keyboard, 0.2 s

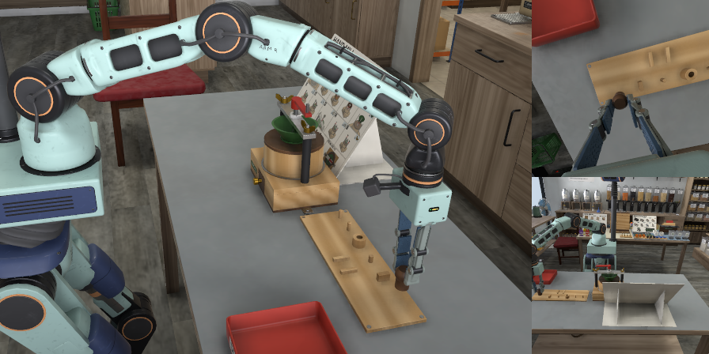R 266 640 818, 1 100 0, -27 0 96, 31. Base. Camera 1521, 1 49 87, 100 -2 0

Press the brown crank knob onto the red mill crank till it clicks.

> a13 r28 w27 x31
